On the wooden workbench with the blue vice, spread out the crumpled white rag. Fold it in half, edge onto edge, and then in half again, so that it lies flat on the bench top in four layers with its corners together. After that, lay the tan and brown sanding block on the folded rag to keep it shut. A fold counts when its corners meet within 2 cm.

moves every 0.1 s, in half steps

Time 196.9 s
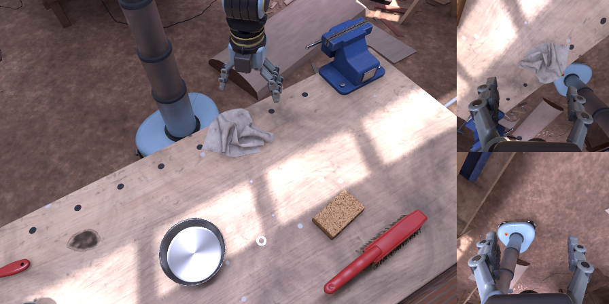C557 R313631402499600500404500528104e334600475 L500636377500600500404500529104e520585454

L500500500500500500491
L487498499500492500500
L468498499500478500481
L453496497500468500500
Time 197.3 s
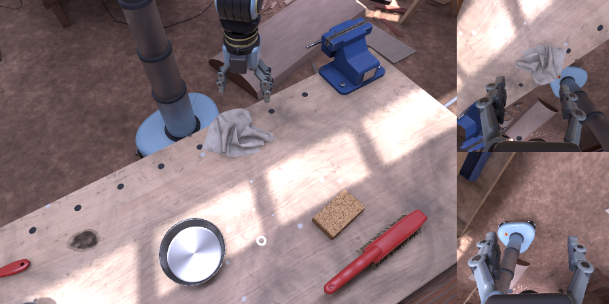C557 R313631402499600500404499528104e334600475 L496636377500600500402500519084e517587454

L447496497500464500488
R499498502 L447496497500464500500
L447498497500464500485
L447498497500464500500
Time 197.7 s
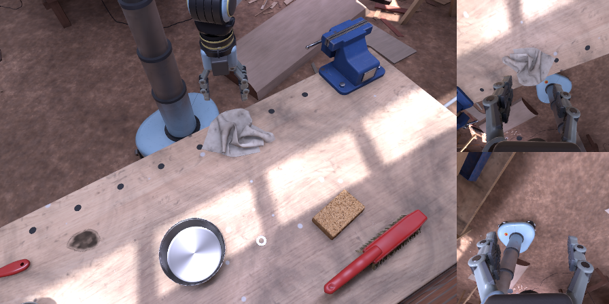C557 R313630402499600500404499528104e334600475 L486635376500600500400500495068e508593451

L448496495500464500485
L450496496500464500500
L447498497498464499486
L449498497500464500500
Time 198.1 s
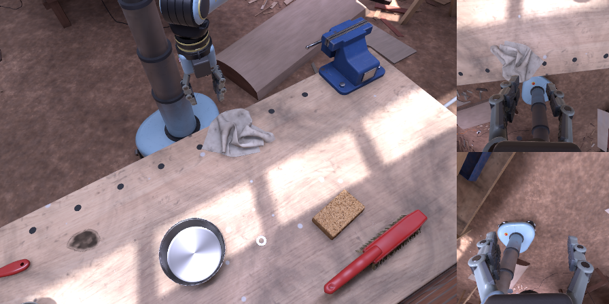C557 R313630402499600500404499528104e334600475 L474635375500600500406500465044e497598449

L451498496500466500500
L466498498500476500500
L483498499
L497498501
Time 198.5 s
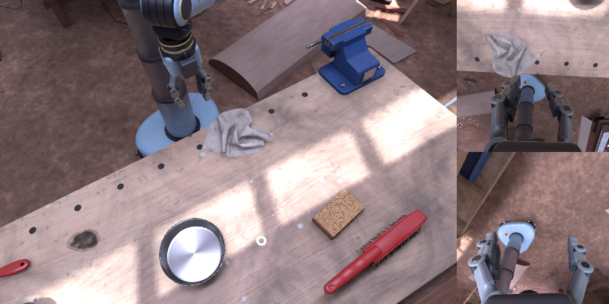C557 R313631402499600500404500528104e334600475 L468634374500600500412500452044e490601447

hold
hold
hold
R500502500 L500500500
R500508500e500510500 L500508500e498508499
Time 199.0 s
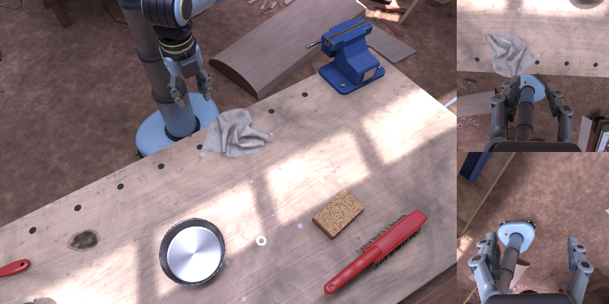C557 R313631402499600500404500528104e334600475 L468634375500600500412500452044e490601447

R502522501e500524500 L500522500e498524499
R501536503e500538500 L499538502e500538500
R499548502e501544503 L500548500e499544502
R500552500e501544503 L500552500e498546504
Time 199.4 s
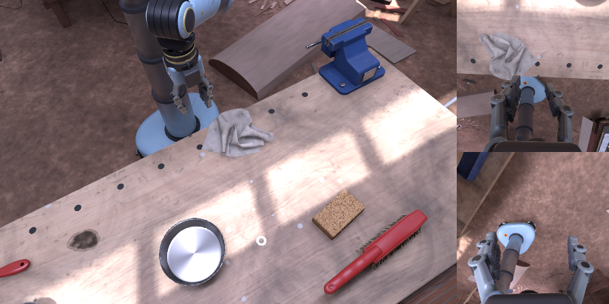C557 R313638402499600500404500528104e334607475 L468642374500600500412500452044e490608448

R500548500e499544502 L500546500e499544502
R500544500e500544500 L499544502e500544500
R499540502e500544500 L500540500e500544500
R499540502e500544500 L500542500e500542500
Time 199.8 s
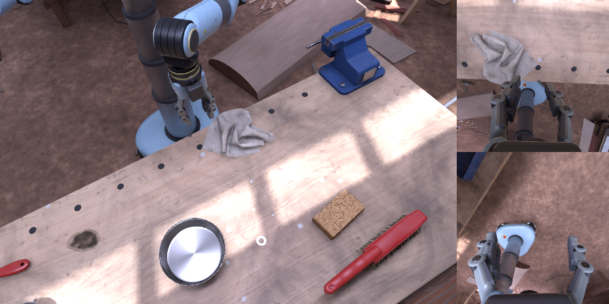C557 R313648402499600500404500528104e334616475 L468652375500600500412500452044e489617448

R500540500e500542500 L502540501e500542500
R500542500e500542500 L501542503e500542500
R500540500e500542500 L499540502e500542500
R500536500e501542498 L500534500e501540498
